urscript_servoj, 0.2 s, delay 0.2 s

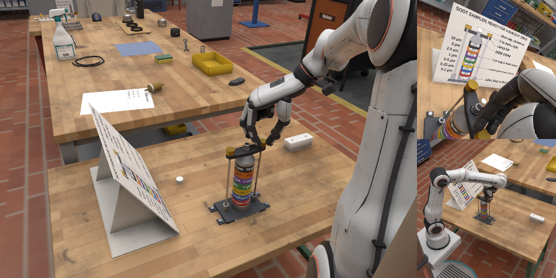R joints 30 9 107 16 83 -129, 525 -113 255, -1 0 -100, 50 86 0, 13, tips 21 50 176, 34 80 178, 9 88 178, -14 59 81, -31 59 73. Torso joints 505. Base. Camera -100 295 725, 78 -30 -55, -34 -94 3
servoj([0.5210, 0.1579, 1.8602, 0.2792, 1.4444, -2.2573])
rq_move(230)
set_thumb([0.021, 0.050, 0.176])
set_index([0.034, 0.080, 0.178])
set_middle([0.009, 0.088, 0.178])
set_ring([-0.014, 0.059, 0.081])
set_little([-0.031, 0.059, 0.073])
set_torso([0.505])
set_base([0.000, 0.000, 0.0000])

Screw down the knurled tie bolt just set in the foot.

servoj([0.5202, 0.0441, 1.9952, 0.4127, 1.1932, -1.9613])
rq_move(255)
set_thumb([0.023, 0.075, 0.167])
set_index([0.031, 0.069, 0.173])
set_middle([0.009, 0.074, 0.172])
set_ring([-0.014, 0.060, 0.079])
set_little([-0.030, 0.059, 0.072])
set_base([0.000, 0.000, -0.0001])
